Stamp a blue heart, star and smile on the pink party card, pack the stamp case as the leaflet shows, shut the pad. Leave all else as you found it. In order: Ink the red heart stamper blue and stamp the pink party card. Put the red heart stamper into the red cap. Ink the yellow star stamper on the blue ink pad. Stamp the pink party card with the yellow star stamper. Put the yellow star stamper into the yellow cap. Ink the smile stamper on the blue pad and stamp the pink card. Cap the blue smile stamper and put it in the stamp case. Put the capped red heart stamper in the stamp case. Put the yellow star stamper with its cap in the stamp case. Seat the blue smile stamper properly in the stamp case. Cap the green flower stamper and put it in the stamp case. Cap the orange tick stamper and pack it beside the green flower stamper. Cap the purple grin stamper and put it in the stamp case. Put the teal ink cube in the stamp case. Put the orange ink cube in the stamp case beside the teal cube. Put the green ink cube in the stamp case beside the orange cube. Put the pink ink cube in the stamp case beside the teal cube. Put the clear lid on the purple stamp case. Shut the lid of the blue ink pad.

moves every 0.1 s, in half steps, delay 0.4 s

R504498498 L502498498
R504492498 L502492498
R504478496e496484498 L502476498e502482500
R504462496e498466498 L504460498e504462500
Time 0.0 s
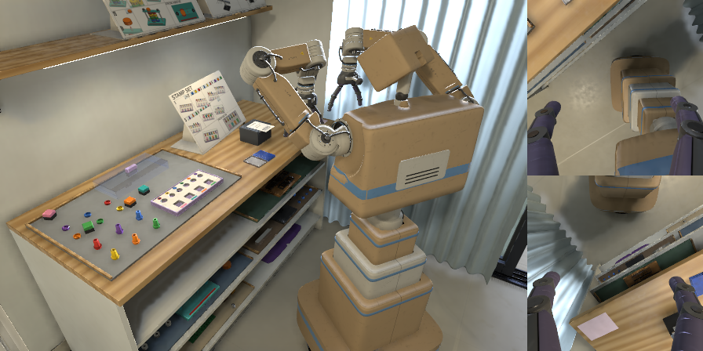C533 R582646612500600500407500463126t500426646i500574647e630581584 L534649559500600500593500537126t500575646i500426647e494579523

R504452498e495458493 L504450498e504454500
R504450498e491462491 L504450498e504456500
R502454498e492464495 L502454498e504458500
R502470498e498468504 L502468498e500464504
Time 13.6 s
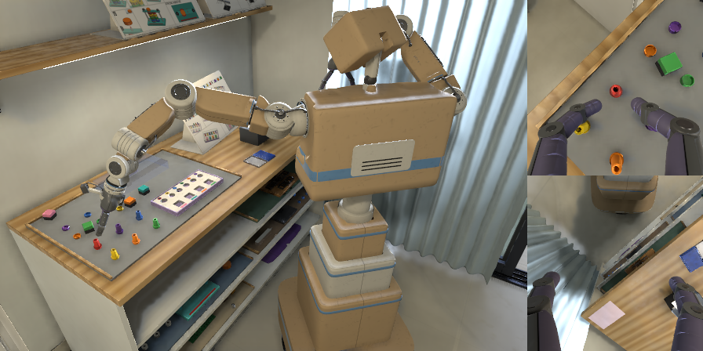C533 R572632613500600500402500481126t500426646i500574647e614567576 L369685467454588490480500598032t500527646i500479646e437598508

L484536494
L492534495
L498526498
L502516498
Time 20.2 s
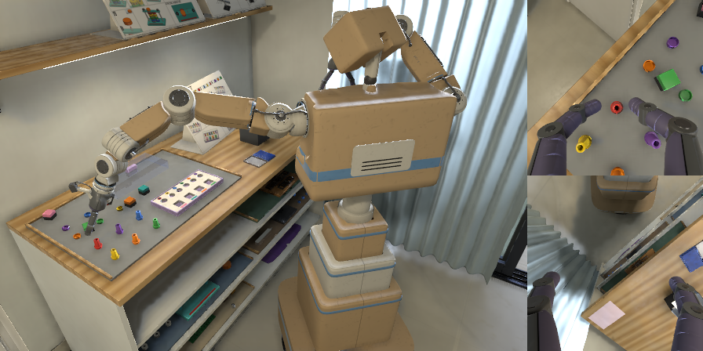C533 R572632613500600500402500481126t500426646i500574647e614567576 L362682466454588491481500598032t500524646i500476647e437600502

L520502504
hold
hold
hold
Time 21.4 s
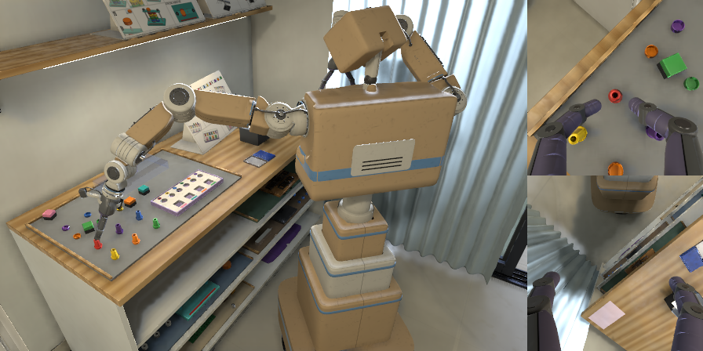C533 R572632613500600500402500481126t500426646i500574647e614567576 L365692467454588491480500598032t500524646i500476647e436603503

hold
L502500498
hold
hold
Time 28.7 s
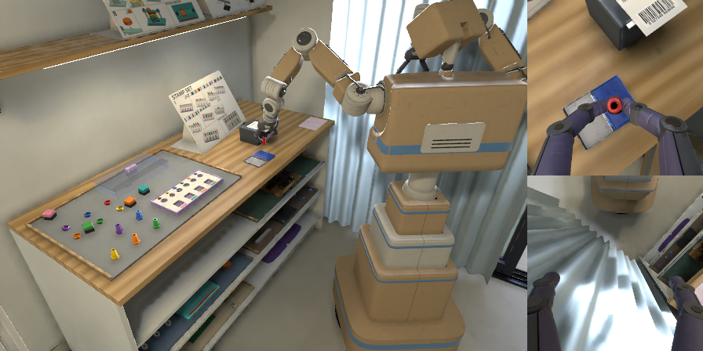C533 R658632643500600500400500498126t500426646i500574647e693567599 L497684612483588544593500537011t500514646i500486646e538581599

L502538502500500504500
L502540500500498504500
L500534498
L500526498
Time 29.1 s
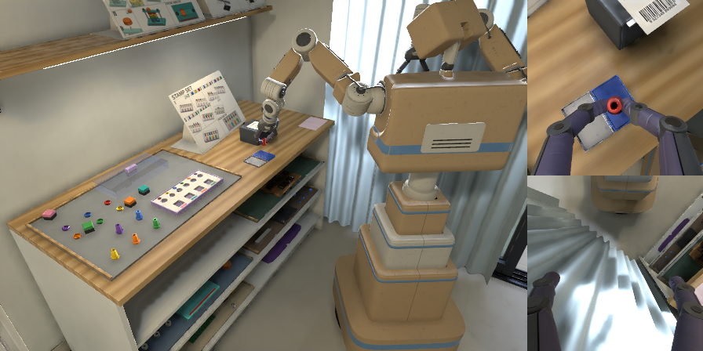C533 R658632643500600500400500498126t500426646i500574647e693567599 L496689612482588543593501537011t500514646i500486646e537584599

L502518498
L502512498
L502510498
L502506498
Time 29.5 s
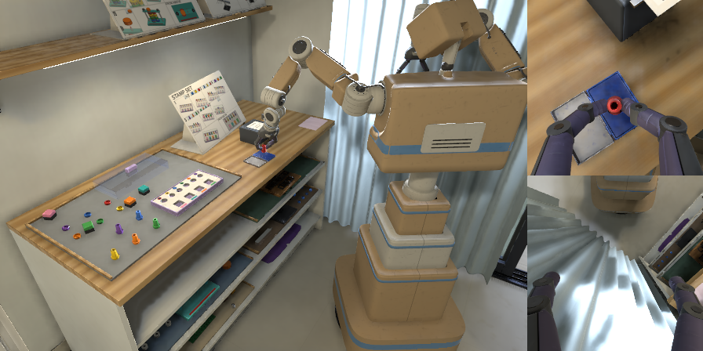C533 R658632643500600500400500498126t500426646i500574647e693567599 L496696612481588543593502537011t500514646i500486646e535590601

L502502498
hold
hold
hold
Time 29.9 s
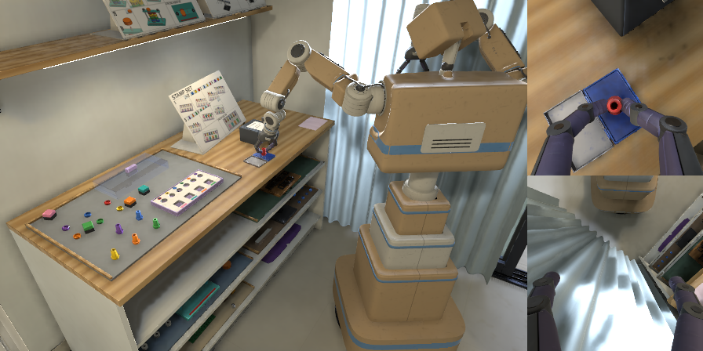C533 R658632643500600500400500498126t500426646i500574647e693567599 L496699613481588543593502537011t500513646i500486646e534593602

L502496498
L502490498
L502480498
L504468498
L506458501e516468498
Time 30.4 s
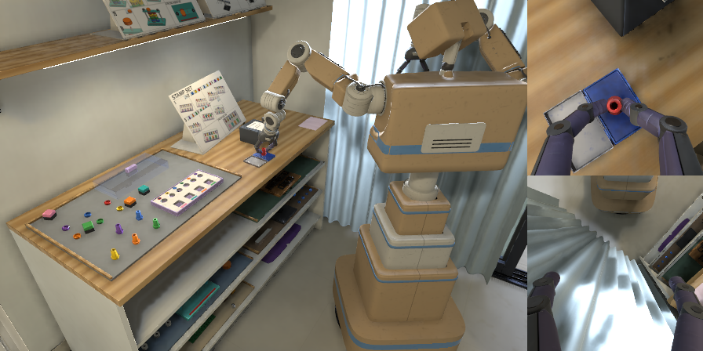C533 R658632643500600500400500498126t500426646i500574647e692568599 L496699613481588543593502537011t500513645i500486646e534593602

L513454511e528464503
L532462540500504500500e550472519
L553474568500506500500e573482536
L562484581500506500500e582494541
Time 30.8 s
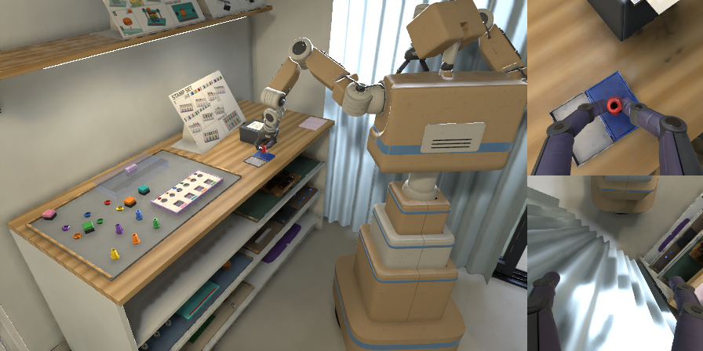C533 R658632643500600500400500498126t500426646i500574647e693567599 L496693613481588543593502537011t500513645i500486646e537588601

L564490583500504500500e583498535
L566492585500504500500e583500529
L566492585500506500500e580504524
L568492585500506500500e586516525
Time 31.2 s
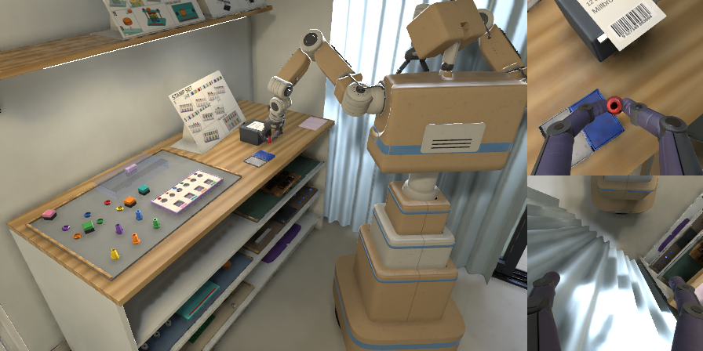C533 R658632643500600500400500498126t500426646i500574647e693567599 L506688626482588544594502534011t500513645i500486646e551583607

L566492583500506500500e586526523
L568492585502506500500e573524516
L566492583502506500500e556514506
L564492583500506500500
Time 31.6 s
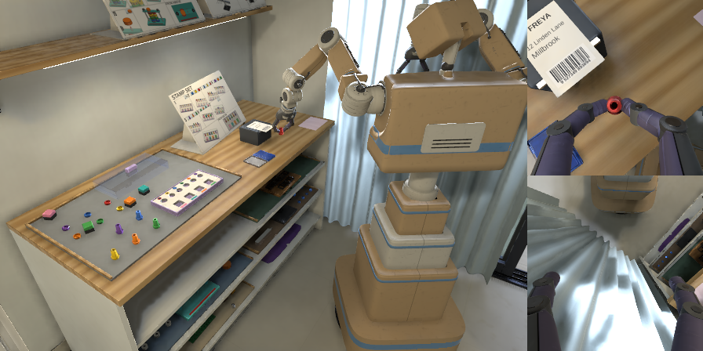C533 R658632643500600500400500498126t500426646i500574647e692567599 L520687645484588544595502531011t500513645i500486646e569584613

L566492585502506500500
L568490585502506502500
L568490585502506502500
L566490585502504500500
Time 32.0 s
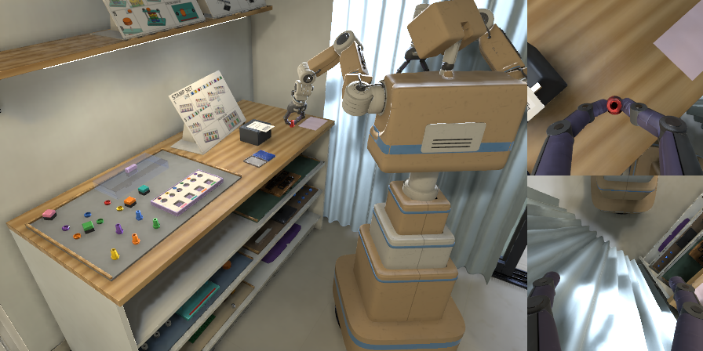C533 R658632643500600500400500498126t500426646i500574647e692567599 L534686664486589544596502526011t500513645i500486646e583588615

L558492576502504500500
L548494559502504500500
L534494540502504500500e499532510
L518494520
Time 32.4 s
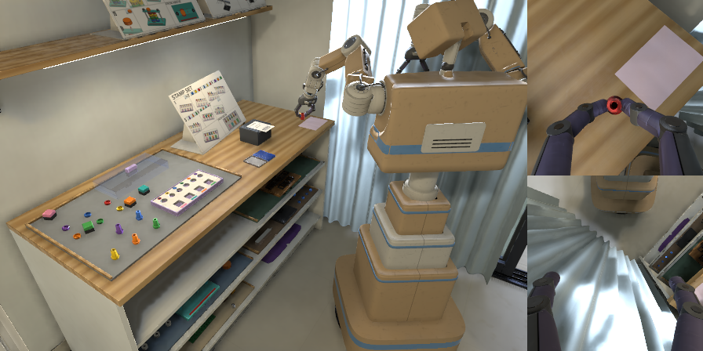C533 R658632643500600500400500498126t500426646i500574647e692567599 L550685686487588545597503523011t500513645i500486646e589593616

hold
hold
hold
L502514496
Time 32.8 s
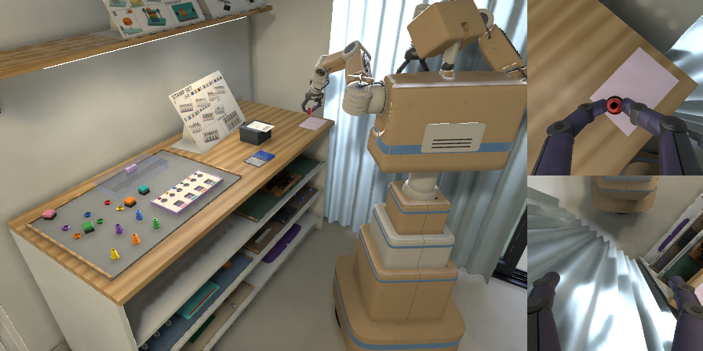C533 R658632643500600500400500498126t500426646i500574647e692567599 L556684694488588546598503521011t500513645i500486646e590597617

L503534494
L505548492
L505550492500500500500
L503542494
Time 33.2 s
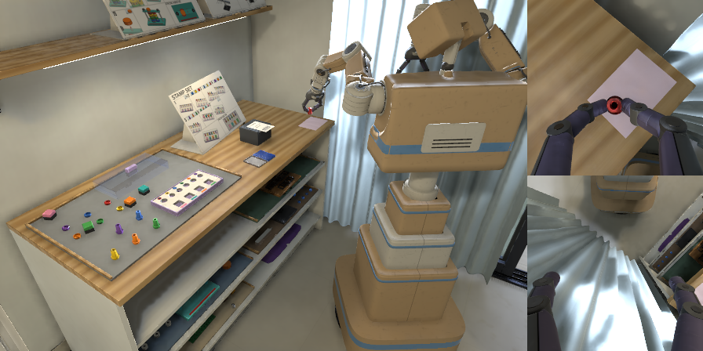C533 R658632643500600500400500498126t500426646i500574647e692567599 L556686693488588546598502520011t500513645i500486646e590598617

L502532496e497536506
L502528496e500538502
L502526496e494530503
L502500496
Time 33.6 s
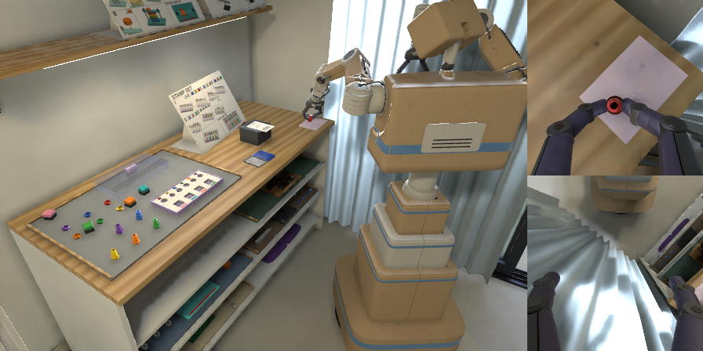C533 R658632643500600500400500498126t500426646i500574647e692567599 L557697693488588545598502520011t500513645i500486646e590606618

L502476496
L502468498
L500468496
L499460494
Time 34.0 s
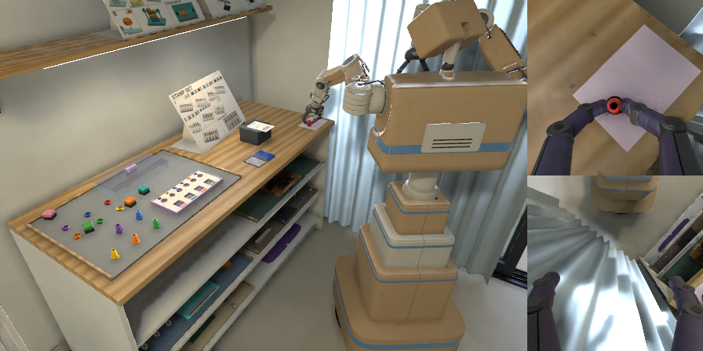C533 R658632643500600500400500498126t500426646i500574647e692567599 L557701692488588546598502520011t500513645i500486646e590610619

L493450487
L473442467500496500500
L453442445498490498500
L443446432498488498500
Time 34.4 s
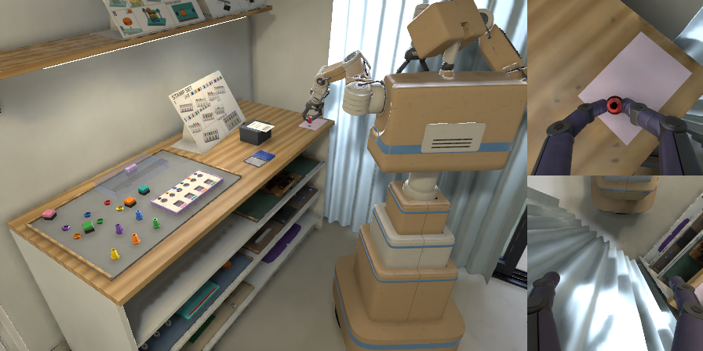C533 R658632643500600500400500498126t500426646i500574647e692567599 L557694692488588546598502520011t500513645i500486646e591605618

L437450425500488498500e485452488
L437454425500488498500
L439458429498488498500
L452466443498490498500
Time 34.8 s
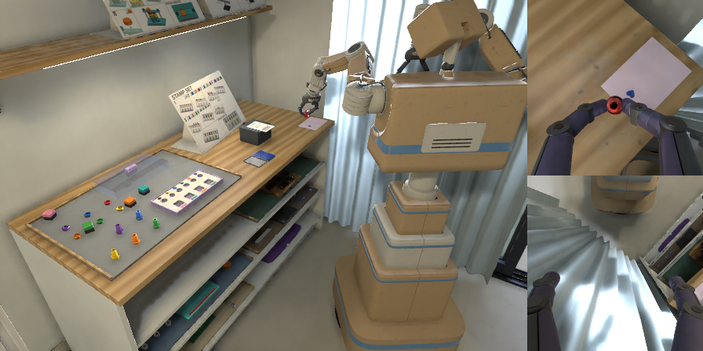C533 R658632643500600500400500498126t500426646i500574647e692567599 L546681680486588545596501527011t500513645i500486646e593595616

L468476459498492500500
L484486476
hold
L500496498
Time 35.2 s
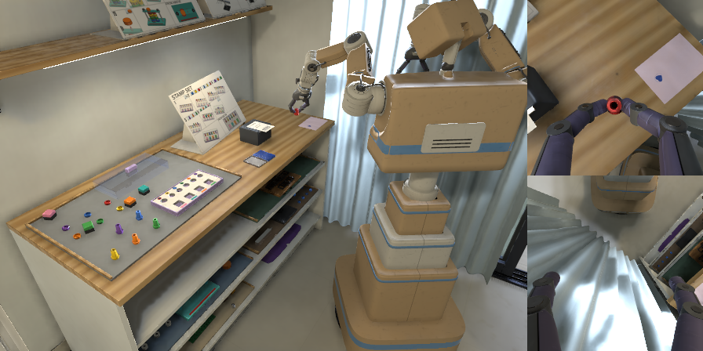C533 R658632643500600500400500498126t500426646i500574647e692568599 L535674668484588545594500534011t500513645i500486646e589586613

hold
hold
B498502500
B495507500
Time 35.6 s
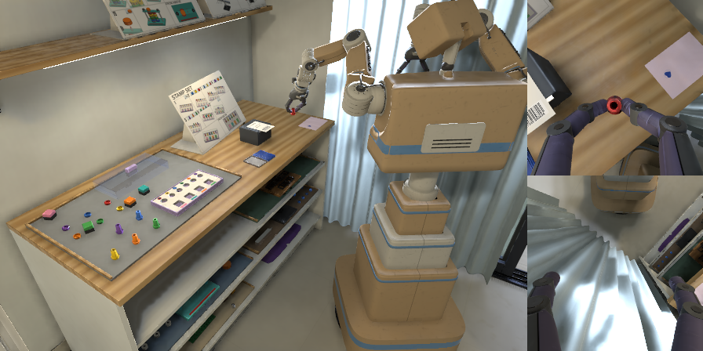C533 R658632643500600500400500498126t500426646i500574647e692568599 L532673665483588544593500536011t500513645i500486646e588585613

B491513500
B486518500
B482523500
B480527500
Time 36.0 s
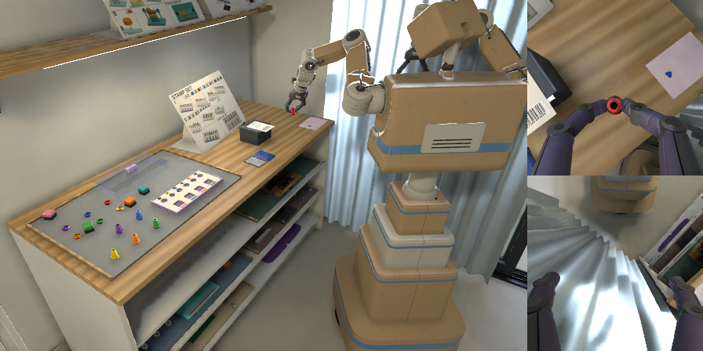C533 R657632642500600500400500498126t500426646i500574647e691567598 L531673665483588543593501536011t500513645i500486646e586585612

B476532499
B473537499
B470540500
B468542500
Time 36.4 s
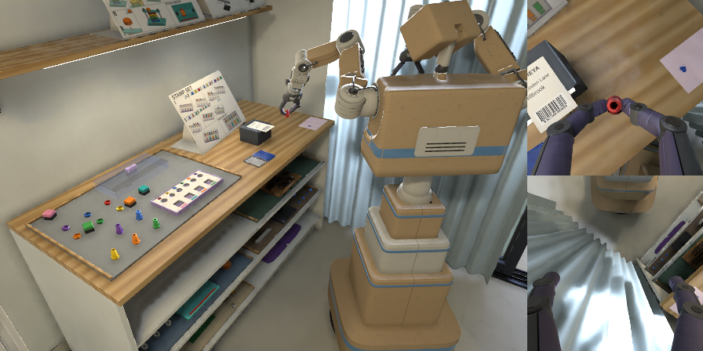C533 R646632633500600500400500498126t500426646i500574647e682567591 L520673656483588544593500536011t500513645i500486646e577585604

B466545500
B465547500
B463549500
B462550500
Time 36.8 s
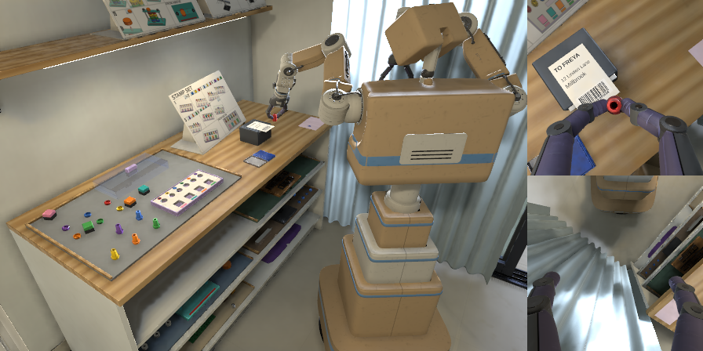C533 R631632621500600500400500498126t500426646i500574647e665567577 L505673644483588544594500535011t500513645i500486646e560585591

B462551500
B463550500
B463549500
B464547500
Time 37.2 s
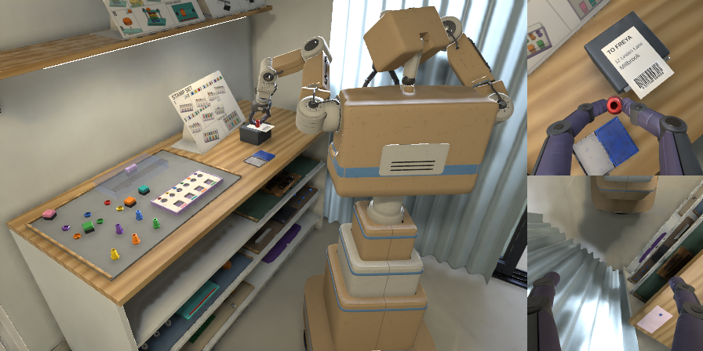C533 R607632603500600500400500498126t500426646i500574647e644567561 L481673626483588544594500535011t500513645i500486646e539585575

B466546500
B468543500
B470540499
B473536499
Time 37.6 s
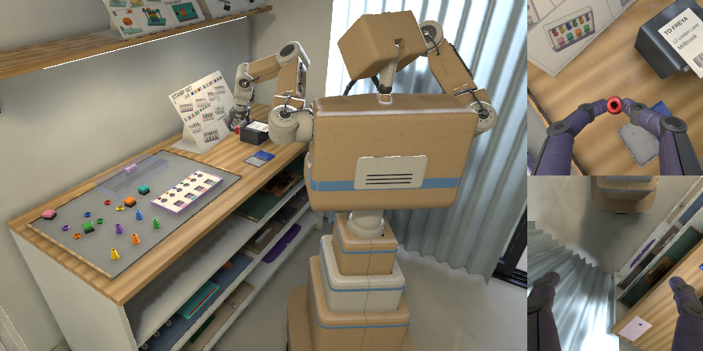C533 R586632587500600500400500498126t500426646i500574647e622568545 L460673609483588544594500535011t500513645i500486646e518585559

B476533500
B479529500
B482523500
B486519500
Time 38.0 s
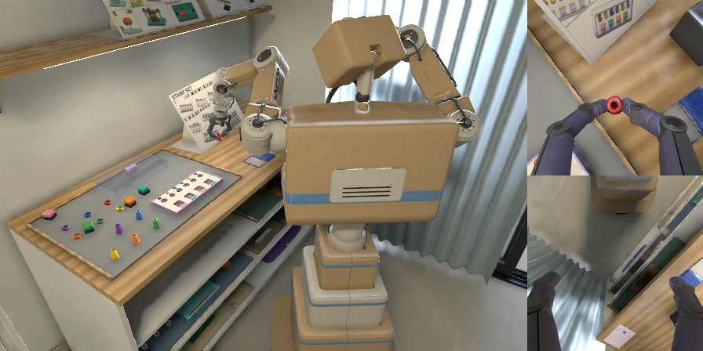C533 R571632575500600500400500498126t500426646i500574647e605568531 L445673598483588544594500535011t500513645i500486646e501585545

B490514500
B493508500
hold
hold
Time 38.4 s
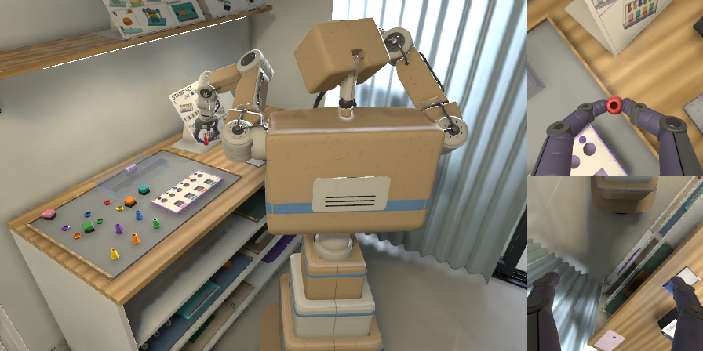C533 R560632566500600500400500498126t500426646i500574647e594568523 L434673589483588544594500535011t500513645i500486646e490585537

hold
hold
hold
hold
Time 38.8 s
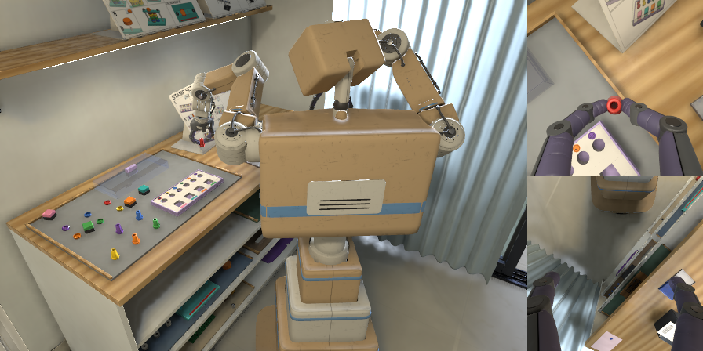C533 R558632565500600500400500498126t500426646i500574647e592568521 L432673588483588544594500535011t500513645i500486646e488585535

hold
hold
L486498482
L465502464
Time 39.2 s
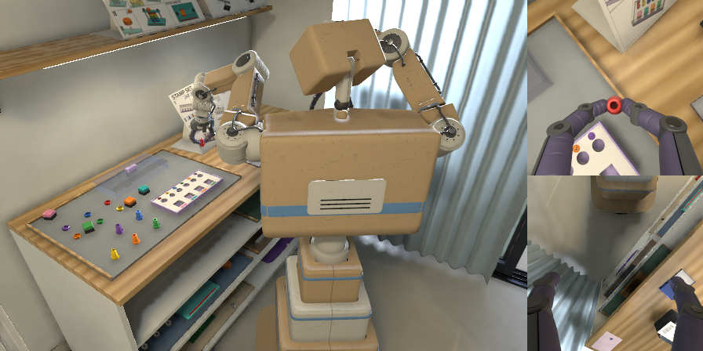C533 R558632565500600500400500498126t500426646i500574647e592567521 L432673588483588544594500535011t500513645i500486646e488585535

L445506448
L428508434
L423508426
L423508426500498502500e422500496
L419508425e415500489
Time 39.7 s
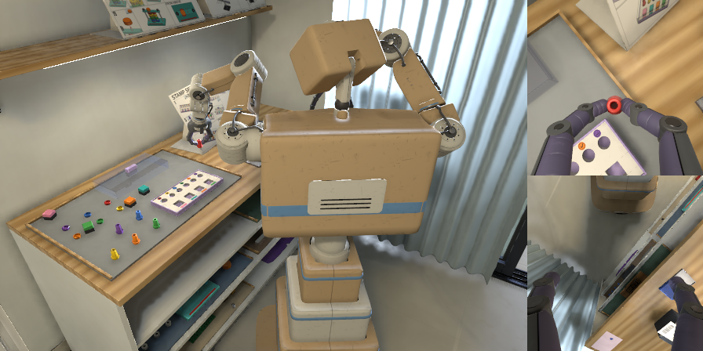C533 R558632565500600500400500498126t500426646i500574647e592568521 L427674583483588544594500535011t500513645i500486646e482585536

L421508426
L423510426
L421508426
L419508425498498502500
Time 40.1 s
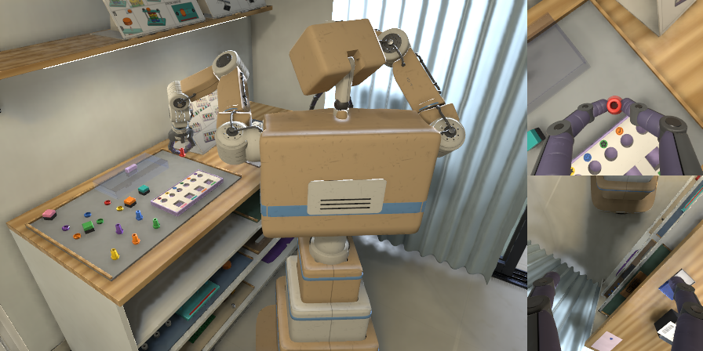C533 R558632565500600500400500498126t500426646i500574647e592567521 L410676568482588544593501536011t500513645i500486646e465585535

L421508426
L423508426
L419508423
L421508426e422520440
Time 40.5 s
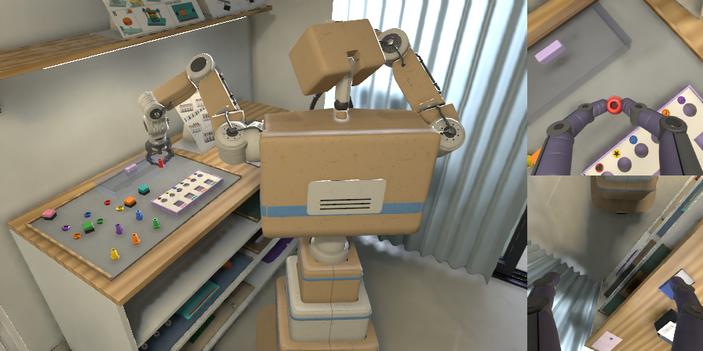C533 R558632565500600500400500498126t500426646i500574647e592568521 L392679552482588543593501536011t500513645i500486646e446587529

L423508426502500502500e427520432
L423508428502498504500
L427506430
L443504444
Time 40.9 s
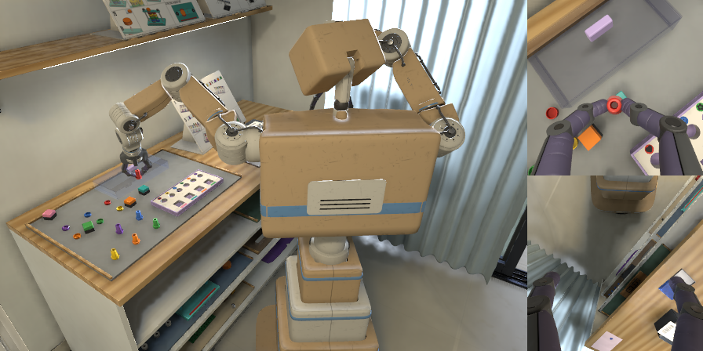C533 R558632565500600500400500498126t500426646i500574647e593567521 L371682534482589542593502537011t500513645i500486646e427592518

L464502462
L482498480
hold
hold
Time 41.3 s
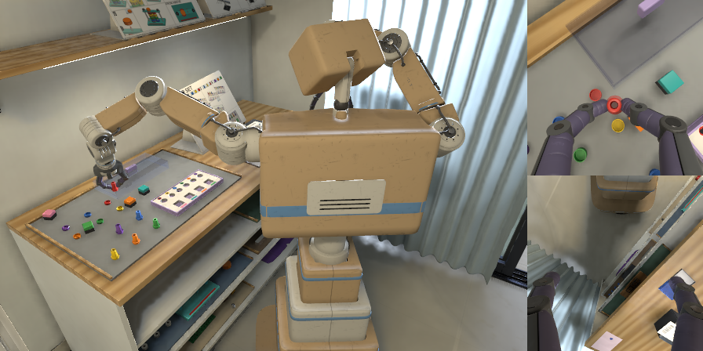C533 R558632565500600500400500498126t500426646i500574647e593568521 L357684521481588543593502537011t500513645i500486646e415597503

hold
L499508510497500510500
L494522521492500517500
L493530529490500523500
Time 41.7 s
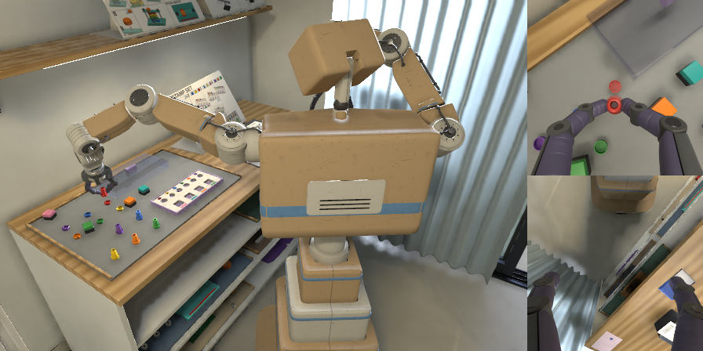C533 R558632565500600500400500498126t500426646i500574647e593568521 L353685517480588543593503537011t500513645i500486646e413598500

L493532531489500527500
L496530522492500521500
L501526512495500512500
L502520504
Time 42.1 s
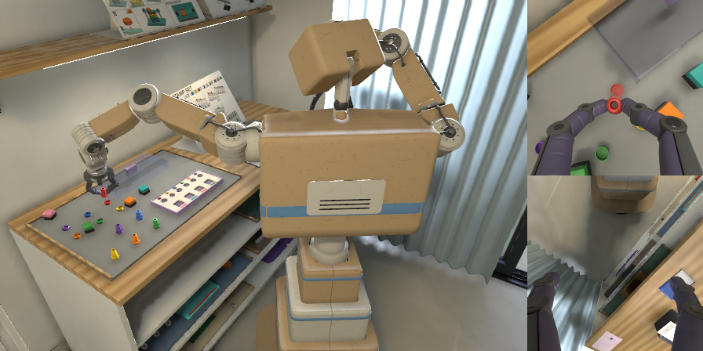C533 R558632565500600500400500498126t500426646i500574647e593568521 L351688521473588540592512537011t500513645i500486646e416600507

L502512500
L504504498500500502500
L506500499
L506498501502500496500
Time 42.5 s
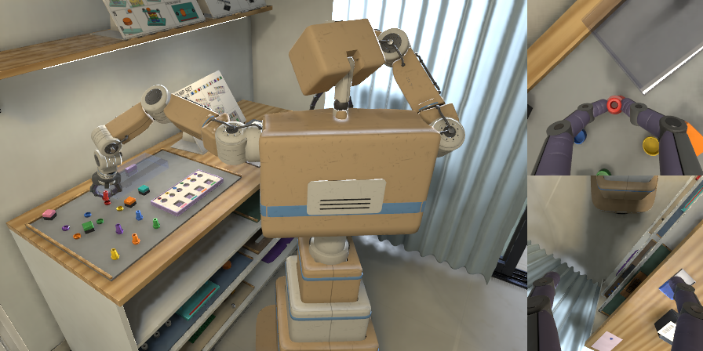C533 R558632565500600500400500498126t500426646i500574647e593567521 L350696525462586535590525536011t500513645i500486646e420605514

L506496501503500490500
L500496496506500484500
L496498496510500477500
L494500495513500475500
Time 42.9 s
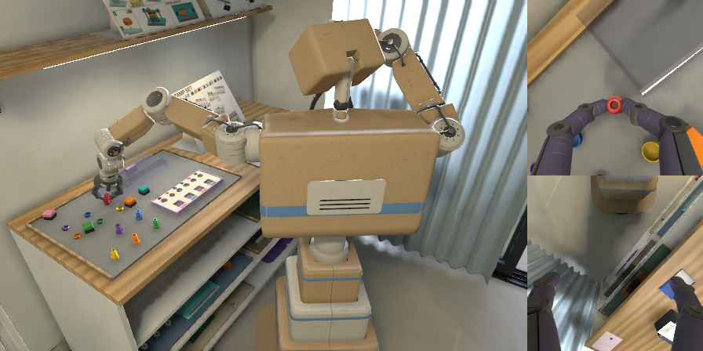C533 R558632565500600500400500498126t500426646i500574647e593568521 L351697526463586536590524536011t500513645i500486646e420605514

L497498494510500477500
L500498496505500486500
L502502496
L504504498
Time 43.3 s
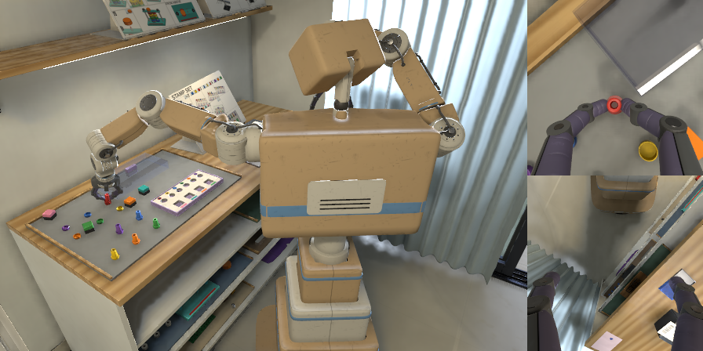C533 R558632565500600500400500498126t500426646i500574647e593567521 L350698525476588541592508537011t500513645i500486646e413608503

L502506498
hold
hold
L502500496
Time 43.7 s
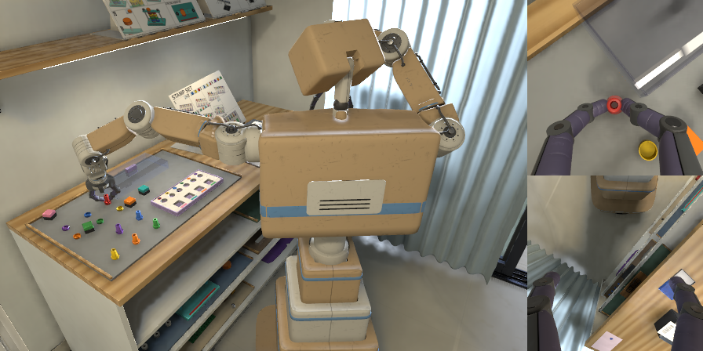C533 R559632565500600500400500498126t500426646i500574647e593568521 L350698525481588543593502537011t500513645i500486646e410610498

L502496496
hold
hold
hold
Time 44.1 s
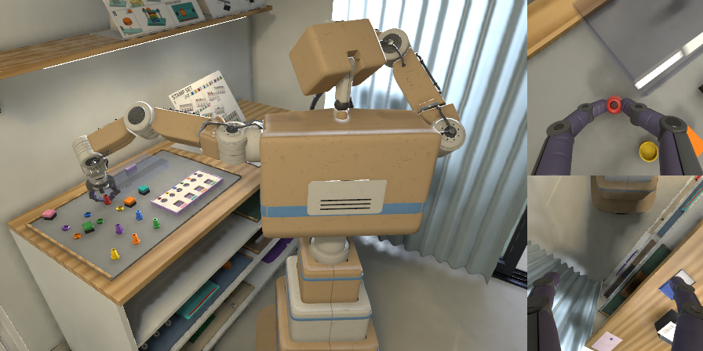C533 R558632565500600500400500498126t500426646i500574647e592568521 L350699525481588543593502537011t500513645i500486646e410610498

L502496498
hold
hold
hold
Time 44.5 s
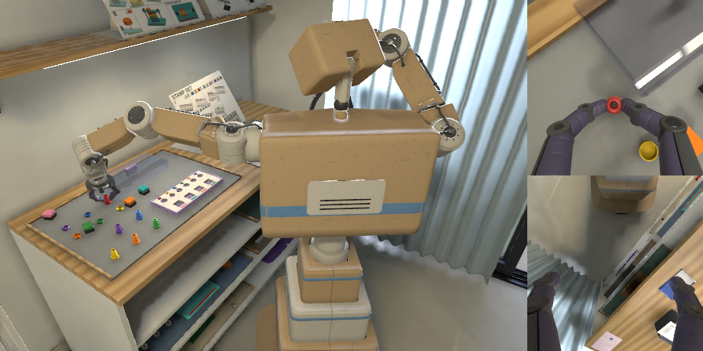C533 R558632565500600500400500498126t500426646i500574647e592568521 L350698525481588543593502537011t500513645i500486646e410610498

Lt500490496i500513495
L504496496t500498499i500502499
Lt500502500i500498500
Lt500504500i500497500
Lt500507500i500495500
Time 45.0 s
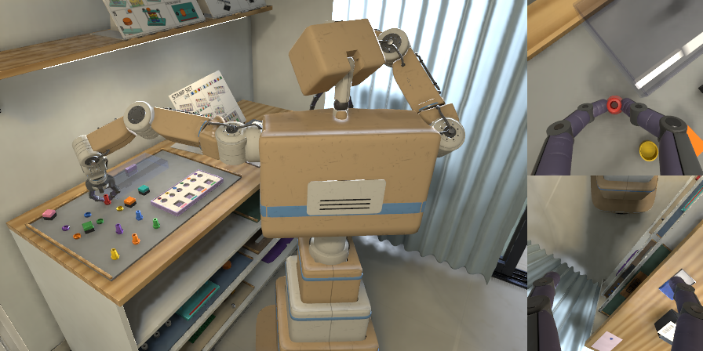C533 R558632565500600500400500498126t500426646i500574647e593568521 L350698525481588543593502537011t500513645i500486646e410610498

Lt500507500i500494500
Lt500504500i500496500
hold
hold
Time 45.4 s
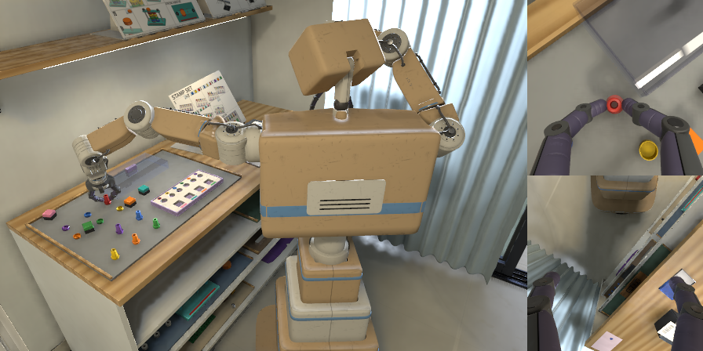C533 R558632565500600500400500498126t500426646i500574647e593568521 L350699525481588543593502537021t500519646i500481646e410610498

hold
L502488498
L502470496
L509456489500496500500
L519452472500488498500
L529458453498480496500t500501500
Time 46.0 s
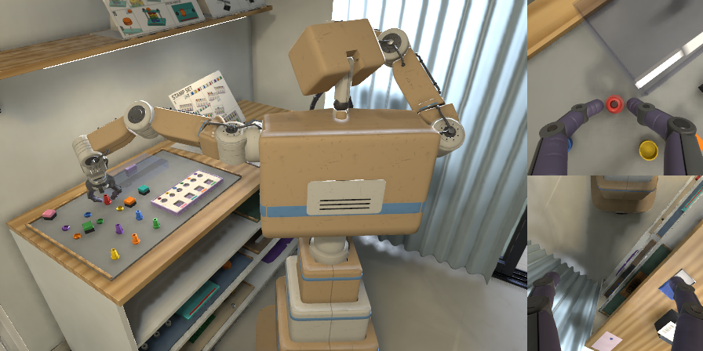C533 R558632565500600500400500498126t500426646i500574647e593568521 L350698525481588543593502537027t500522646i500479646e410609498

L537474433498472496500
L542488422496468496500i500499500
L545494416496466496500
L545494416497466494500
